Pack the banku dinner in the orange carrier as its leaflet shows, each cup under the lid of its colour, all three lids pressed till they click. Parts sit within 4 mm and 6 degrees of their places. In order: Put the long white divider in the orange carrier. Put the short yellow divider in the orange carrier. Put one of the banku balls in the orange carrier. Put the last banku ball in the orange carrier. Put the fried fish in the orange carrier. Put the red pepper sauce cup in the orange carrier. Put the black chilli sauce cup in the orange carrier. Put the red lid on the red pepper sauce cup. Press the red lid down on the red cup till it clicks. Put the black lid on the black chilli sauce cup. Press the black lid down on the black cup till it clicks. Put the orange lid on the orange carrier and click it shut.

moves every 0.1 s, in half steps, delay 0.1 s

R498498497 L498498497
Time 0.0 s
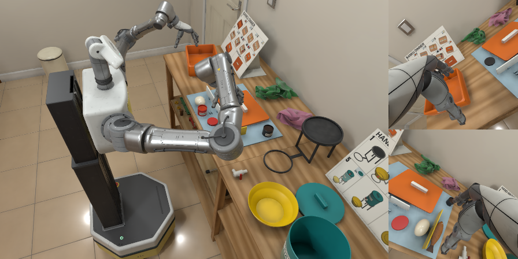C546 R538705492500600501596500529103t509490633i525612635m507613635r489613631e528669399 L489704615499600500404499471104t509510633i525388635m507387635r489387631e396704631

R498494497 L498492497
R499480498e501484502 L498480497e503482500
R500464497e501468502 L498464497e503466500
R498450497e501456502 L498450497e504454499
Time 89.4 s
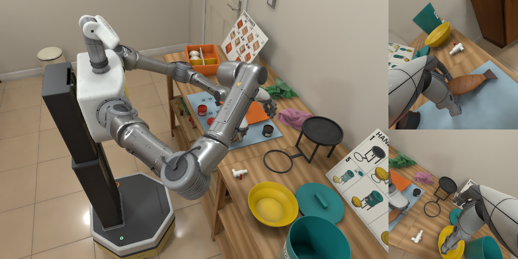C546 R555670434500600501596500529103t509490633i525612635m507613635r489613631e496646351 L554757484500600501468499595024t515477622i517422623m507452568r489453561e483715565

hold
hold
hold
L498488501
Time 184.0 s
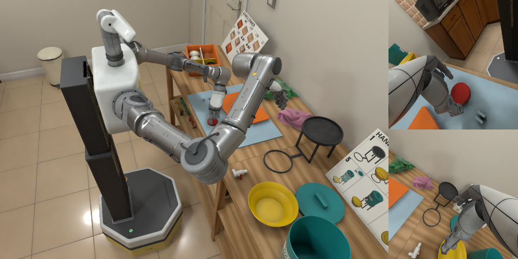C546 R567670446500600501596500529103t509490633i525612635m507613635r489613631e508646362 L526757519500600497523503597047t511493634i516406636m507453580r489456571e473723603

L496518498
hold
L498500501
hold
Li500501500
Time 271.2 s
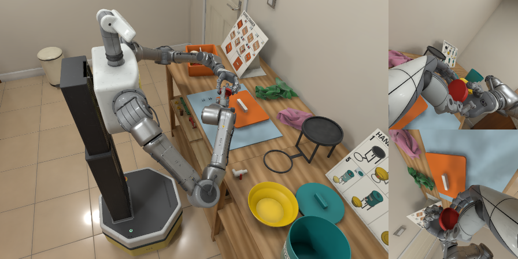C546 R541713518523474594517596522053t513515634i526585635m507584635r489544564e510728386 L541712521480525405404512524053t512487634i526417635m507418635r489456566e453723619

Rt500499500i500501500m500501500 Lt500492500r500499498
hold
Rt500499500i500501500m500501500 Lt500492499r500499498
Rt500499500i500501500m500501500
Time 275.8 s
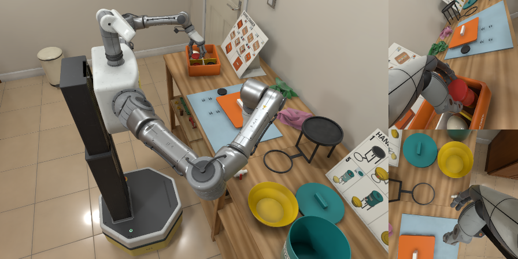C546 R563696448518568571496573431068t512508634i526593636m507593635r489543571e511666361 L504735641500600500417500556053t512487634i526418635m507419635r489454562e399685641

L499500498
L500512500
L502524499
L502532496
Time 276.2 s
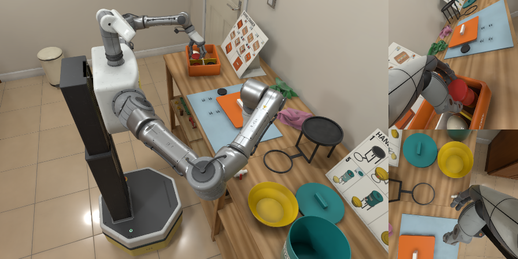C546 R563696448518568571496573431068t512508634i526593636m507593635r489543571e511666361 L504736641499600500417499555053t512487634i526418635m507419635r489454562e400686641

L500534497502500499500
L499534498
L496532498
L498528497
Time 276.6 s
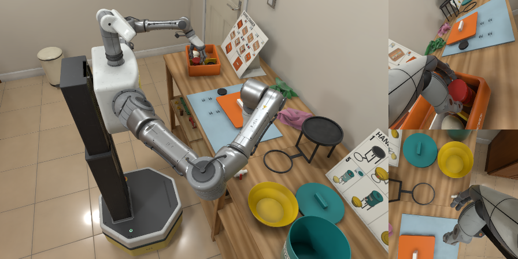C546 R563697448518568571496573431068t512508634i526593636m507593635r489543571e511666361 L505744641500600501417499555053t512487634i526418635m507419635r489454562e400690640

L499522498
L499512498
hold
hold
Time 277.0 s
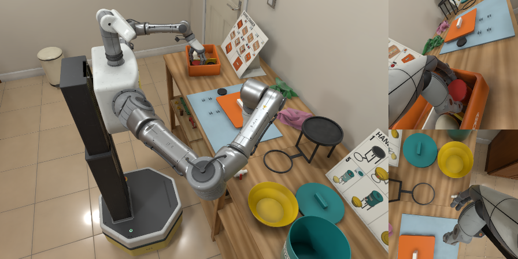C546 R563696448518568571496573431068t512508634i526593636m507593635r489543571e511666361 L505749641500600501417499555053t512487634i526418635m507419635r489454562e400693640

hold
L499498496500490500500
L499498496500480500500
L498498497500486500500
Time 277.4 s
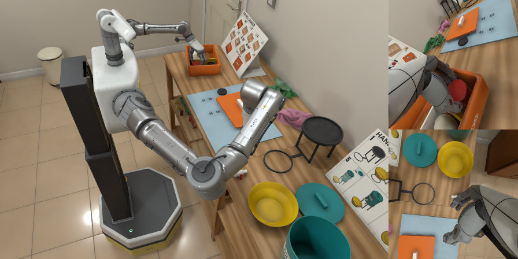C546 R563697448518568571496573431068t512508634i526593636m507593635r489543571e511666361 L505749641500600500414499551053t512488634i526418635m507419635r489454562e399693640

hold
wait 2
L498498501
L498500501502498499500
hold
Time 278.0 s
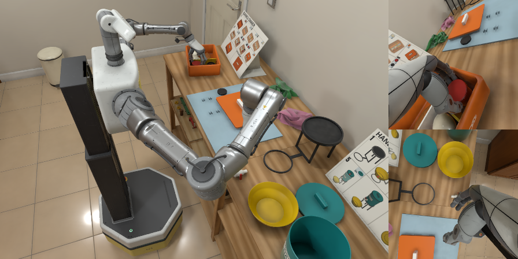C546 R563697448518568571496573431068t512508634i526593636m507593635r489543571e511666361 L505749641500600501412499547053t512488634i526418635m507419635r489454562e398693640

L497500500500500500500
L497500500
L499502498
L499502498
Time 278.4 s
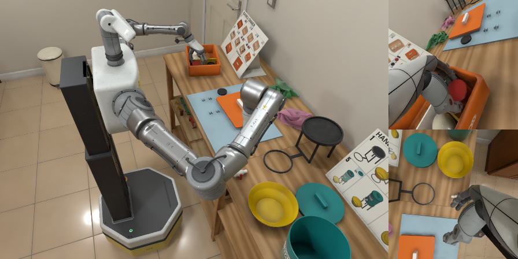C546 R563696448518568571496573431068t512508634i526593636m507593635r489543571e511666361 L505750641500600501412499547053t512488634i526418635m507419635r489454562e398693640

L497504500i499503500m500503500
L497506500
L499498498
hold
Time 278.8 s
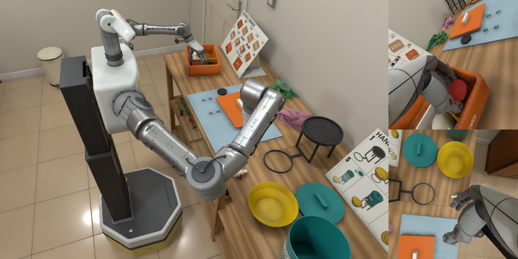C546 R563696448518568571496573431068t512508634i526593636m507593635r489543571e511666361 L505750641500600501412500547053t512488634i525418635m507419636r489454562e398693640

hold
hold
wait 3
L499500498501502502500
hold
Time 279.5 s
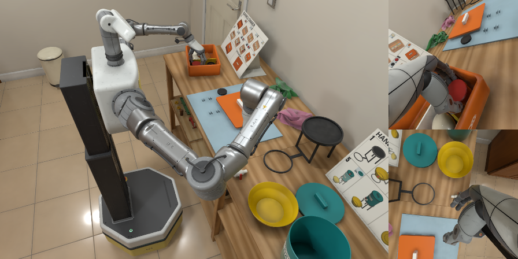C546 R563696448518568571496573431068t512508634i526593636m507593635r489543571e511666361 L505750641500600501412500547053t512487634i525418635m507419636r489454562e398693640

L497502500
L497502500500502500500
L497504500
L497504500500502503500
